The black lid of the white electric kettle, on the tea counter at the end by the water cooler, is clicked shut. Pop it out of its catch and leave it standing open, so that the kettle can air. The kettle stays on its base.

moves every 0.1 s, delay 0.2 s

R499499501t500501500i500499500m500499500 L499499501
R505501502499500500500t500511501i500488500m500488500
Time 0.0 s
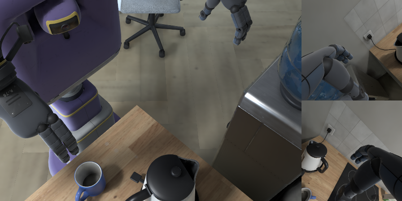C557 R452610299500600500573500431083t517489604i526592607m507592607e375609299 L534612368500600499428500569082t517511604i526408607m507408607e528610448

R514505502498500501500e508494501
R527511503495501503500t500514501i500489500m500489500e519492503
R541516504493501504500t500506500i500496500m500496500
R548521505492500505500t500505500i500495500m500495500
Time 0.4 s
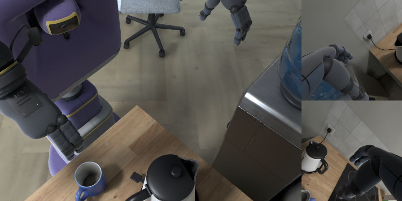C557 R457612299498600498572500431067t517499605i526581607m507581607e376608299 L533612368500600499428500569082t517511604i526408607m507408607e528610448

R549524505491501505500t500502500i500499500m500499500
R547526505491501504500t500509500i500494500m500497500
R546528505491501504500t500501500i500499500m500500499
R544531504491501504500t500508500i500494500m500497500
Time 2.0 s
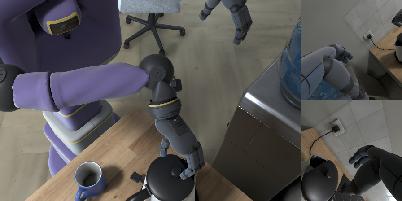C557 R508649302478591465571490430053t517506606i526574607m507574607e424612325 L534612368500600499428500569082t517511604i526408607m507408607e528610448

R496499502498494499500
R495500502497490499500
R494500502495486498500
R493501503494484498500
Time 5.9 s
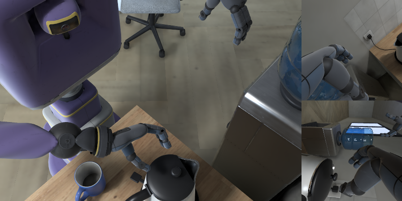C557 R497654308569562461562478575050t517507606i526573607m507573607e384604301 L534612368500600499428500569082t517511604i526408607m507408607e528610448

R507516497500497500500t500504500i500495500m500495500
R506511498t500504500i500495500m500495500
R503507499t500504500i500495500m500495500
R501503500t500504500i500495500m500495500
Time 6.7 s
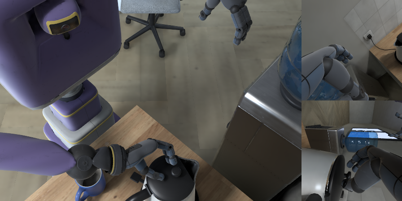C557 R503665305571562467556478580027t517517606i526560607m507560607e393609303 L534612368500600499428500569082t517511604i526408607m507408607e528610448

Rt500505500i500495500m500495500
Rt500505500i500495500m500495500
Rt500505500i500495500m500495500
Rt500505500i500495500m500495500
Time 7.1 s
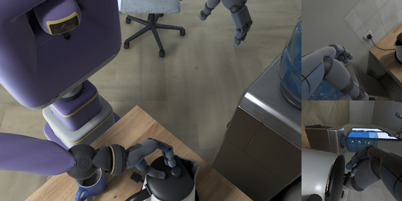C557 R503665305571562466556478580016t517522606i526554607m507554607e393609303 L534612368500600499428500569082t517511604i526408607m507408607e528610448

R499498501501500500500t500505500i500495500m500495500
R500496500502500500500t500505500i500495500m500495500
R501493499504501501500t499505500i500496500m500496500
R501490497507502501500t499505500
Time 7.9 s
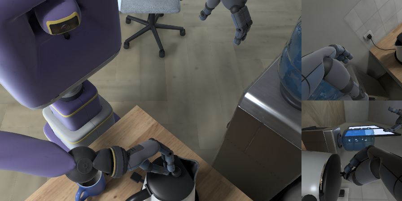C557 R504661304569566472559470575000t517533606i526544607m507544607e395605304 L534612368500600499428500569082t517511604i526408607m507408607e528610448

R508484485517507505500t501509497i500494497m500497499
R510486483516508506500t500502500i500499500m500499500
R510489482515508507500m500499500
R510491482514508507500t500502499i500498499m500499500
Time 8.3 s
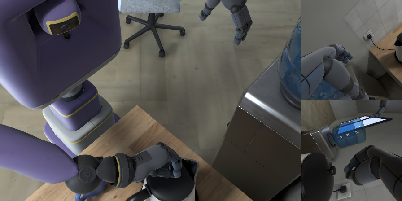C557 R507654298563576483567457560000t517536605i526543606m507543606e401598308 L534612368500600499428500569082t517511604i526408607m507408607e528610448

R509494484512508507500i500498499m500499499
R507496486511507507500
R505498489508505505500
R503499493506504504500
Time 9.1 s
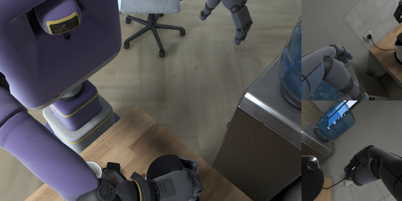C557 R515651286547588499584456533000t517535605i526543606m507543606e418606319 L534612368500600499428500569082t517511604i526408607m507408607e528610448

hold
hold
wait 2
R496498503
hold
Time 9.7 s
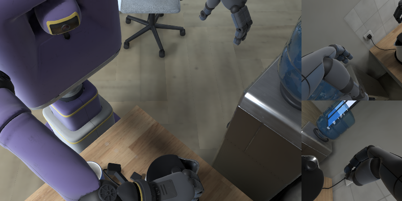C557 R515651286546589500584456532000t517535605i526543606m507543606e418608319 L534612368500600499428500569082t517511604i526408607m507408607e528610448

hold
R497499502
hold
R497499503499502501500t501500500i500501500m500502500
R497498506499506502500t500489502i500513502m500514502
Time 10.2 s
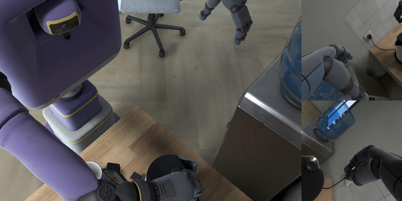C557 R514651286547588500584456532000t517535605i526543606m507543606e418607319 L534612368500600499428500569082t517511604i526408607m507408607e528610448

R496497509498510502500t500477501i500525501m500524501
R496498511497514503500t500473500i500527500m500526500
R496499513497516504500m500517499
R496499513497517504500t500490499i500509499m500509499
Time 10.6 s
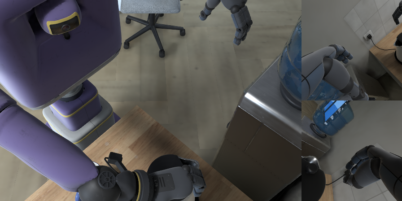C557 R514651288544590492588459524025t517521607i526561608m507561608e414598316 L534612368500600499428500569082t517511604i526408607m507408607e528610448

R496499513497518504500
R497499512496518504500
R497499512496518504500e507488510
R496500512496518504500e506494507
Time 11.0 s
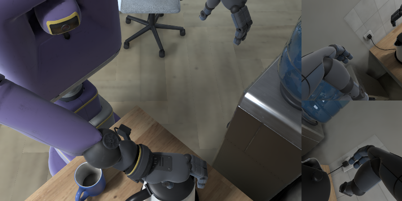C557 R512651293534591478594465501052t517506606i526574607m507574607e411586317 L534612368500600499428500569082t517511604i526408607m507408607e528610448

R496500512497517505500e507499506
R496500512497517505500e508503506
R496500512496517504500e511507506
R497500512496518504500e512511506
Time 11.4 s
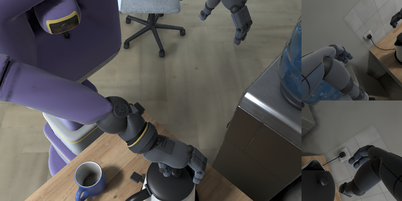C557 R511651297520592466593471477052t517506606i526574607m507574607e413582320 L534612368500600499428500569082t517511604i526408607m507408607e528610448

R497499511497518504500e513514506
R497500511497518504500e516517508
R497500511496518504500e517519510
R497499511496517505500e519521512
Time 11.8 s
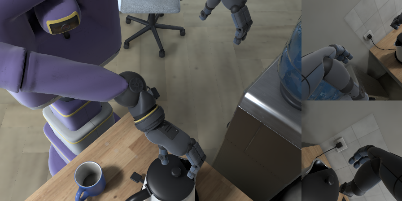C557 R510651302504590458585474454052t517506606i526574607m507574607e417586323 L534612368500600499428500569082t517511604i526408607m507408607e528610448

R497499509497516504500e516520512
R497499507497513503500e512519510
R497500505498508502500e508514507
hold
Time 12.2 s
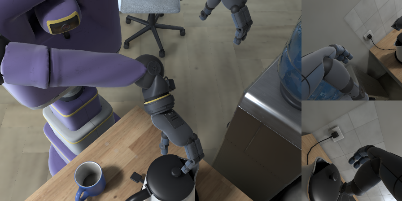C557 R509652306488588454573477435052t517506606i526574607m507574607e424593327 L534612368500600499428500569082t517511604i526408607m507408607e528610448

hold
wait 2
R499499500
R500499499
hold
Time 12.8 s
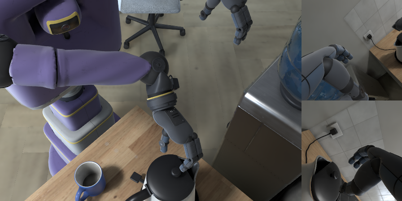C557 R508652307484587454570477432052t517506606i526574607m507574607e426597329 L534612368500600499428500569082t517511604i526408607m507408607e528610448

hold
R498507498500501500500t500504500i500497500m500497500e503512500
R499516495500502500500t500506500i500495500m500495500e503522499
R499520493500503499500i500495500m500495500e502525500
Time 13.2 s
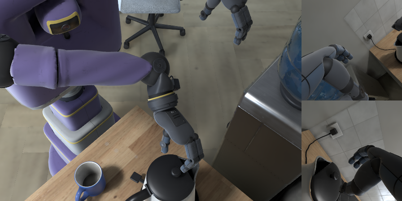C557 R509652307484587454570477432052t517506606i526574607m507574607e426597329 L534612368500600499428500569082t517511604i526408607m507408607e528610448

R500520493t500505500i500495500m500495500e503525501
R499516495500501500500t500504500i500495500m500495500e503517503
R498514497t500504500i500495500m500495500e504512504 L498499501
R499507498t500504500i500495500m500495500e504506504
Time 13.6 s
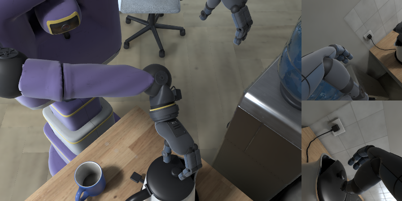C557 R509660304483588455568477430041t517512606i526569607m507569607e427606329 L534612368500600499428500569082t517511604i526408607m507408607e528610448

R499504500t500504500i500494500m500494500
Rt500504500i500494500m500494500
R498501499t500504500i500494500m500494500
Rt501505500i500494500m500494500
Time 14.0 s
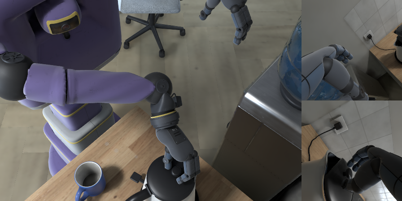C557 R510665303483587455568477430031t516516606i526562607m507562607e428609330 L534612368500600499428500569082t517511604i526408607m507408607e528610448

Rt501505500i500494500m500494500
R498500500t501505500i500494500m500494500
Rt502506500i500500499m500494500
Rt502501500m500493499
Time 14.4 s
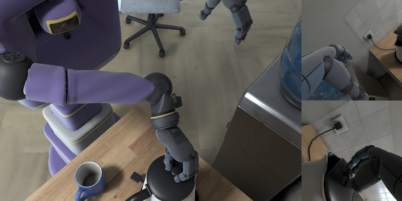C557 R510665303483588455567477430020t515519606i526555607m507555607e428609330 L534612368500600499428500569082t517511604i526408607m507408607e528610448

Ri500502499m500493499
R497499500500501499500
R497497500500501497500
R496494500501501495500
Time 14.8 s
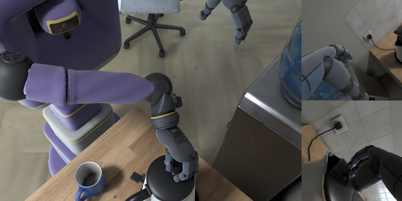C557 R510665303483587455567477430017t515520606i526554607m507553607e428609330 L534612368500600499428500569082t517511604i526408607m507408607e528610448

R494490499502501492500
R492486498503502489500t501503500i500499499m500497499
R490484497504503488500t502509498i500494497m500496498
R488483496505503487500t502516496i500490495m500494497
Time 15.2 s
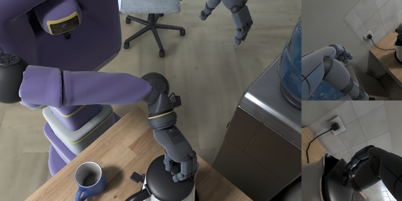C557 R509663303488589456564474428018t516520606i526553607m507553607e425607327 L534612368500600499428500569082t517511604i526408607m507408607e528610448

R486484495506503485500t502520494i500487494m500492497
R484485494506504484500
R483486494506505485500t503516496
R482487493507505485500
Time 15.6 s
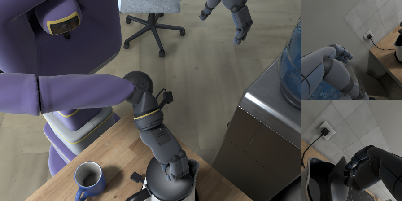C557 R505657300505593464555467423013t515524605i526552606m507552606e416603318 L534612368500600499428500569082t517511604i526408607m507408607e528610448

R482489493507504486500t502513496i500489495
R481491493507504486500t501515496i500488495
R482493493507504487500t500515495
R483495494507503489500t500516495i500488495m500493498
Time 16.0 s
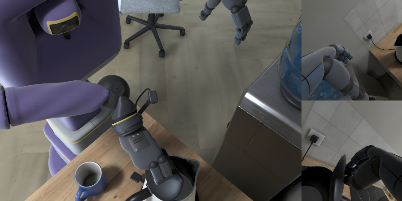C557 R498652297524593472541464416011t517525605i526551606m507551606e405603309 L534612368500600499428500569082t517511604i526408607m507408607e528610448

R485496495506503490500t501517495
R487494496505503492500
R490494497504502494500
R493494498502501496500
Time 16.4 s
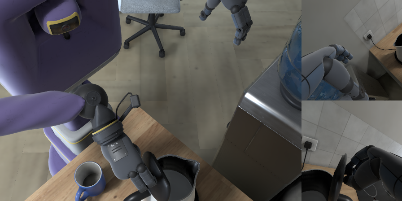C557 R492652294540590480530467411010t518524605i526550606m507550606e394605304 L534612368500600499428500569082t517511604i526408607m507408607e528610448

R495494499501500498500
hold
hold
R498495501t500514496i500493497m500497499
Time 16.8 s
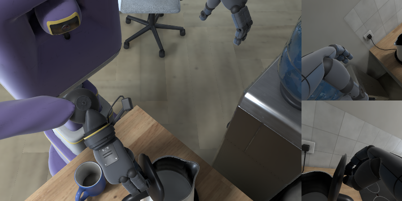C557 R490652293545588483527469409010t518523606i526549606m507549606e390606302 L534612368500600499428500569082t517511604i526408607m507408607e528610448

Rt500505499i500498499m500499500
R498495501499500501500t500499500i500501500m500501500
Rt500497500i500503500m500503500
R497495501500501501500t500496500i500505500m500505500
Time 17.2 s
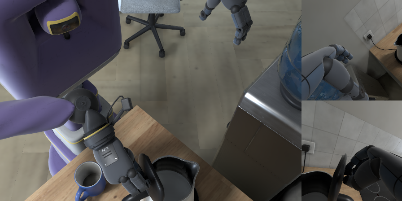C557 R490652293545588483526469409011t518523606i526550606m507550606e390607302 L534612368500600499428500569082t517511604i526408607m507408607e528610448

R496495502500501502500t499486499i500520500m500518500
R493493502t499479498i500522500m500523500
R489488503t499487499m500517500
R481479506t499497500
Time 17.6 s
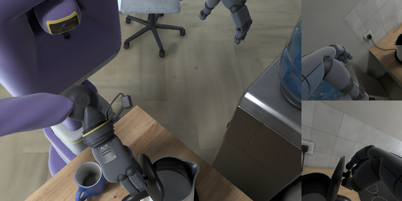C557 R489649293543588482526468409026t518516606i526558607m507557607e390605302 L534612368500600499428500569082t517511604i526408607m507408607e528610448

R473472509
R468471511
R467474511
R466476511t500501500
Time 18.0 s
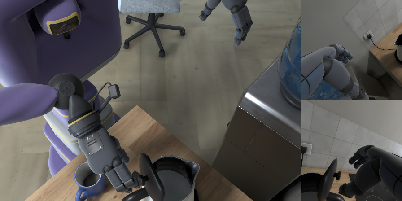C557 R481641295543588482526468409054t517504606i526574607m507574607e383601301 L534612368500600499428500569082t517511604i526408607m507408607e528610448

R467478512
R473483510
R482489507
R491494504
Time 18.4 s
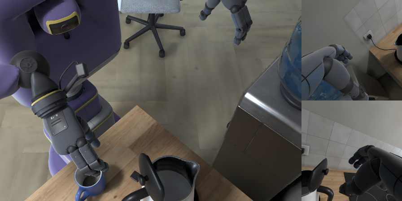C557 R467631299543588482526468409053t517506606i526574607m507574607e371596299 L534612368500600499428500569082t517511604i526408607m507408607e528610448

hold
hold
hold
hold
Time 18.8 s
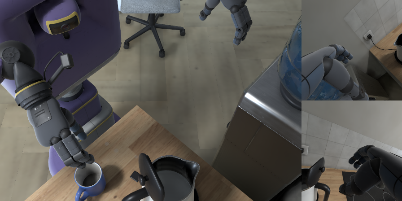C557 R462628301543589482526469409053t517506606i526574607m507574607e367595299 L534612368500600499428500569082t517511604i526408607m507408607e528610448

hold
hold
R500499502
hold
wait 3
